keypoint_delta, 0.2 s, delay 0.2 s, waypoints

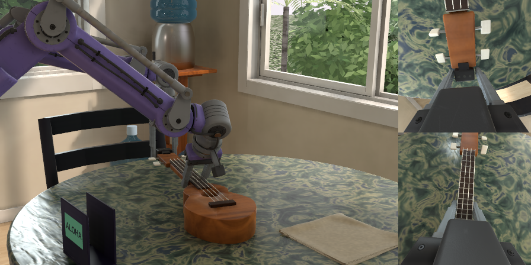R -10 487 1448, -19 80 56, 94 0 33, 36. L -99 487 1706, 0 100 1, -94 0 -33, 53. Camera 534, 0 24 97, 100 -1 0

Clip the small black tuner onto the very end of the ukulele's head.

R501500499533500512466500488 L499500503490500494514500502
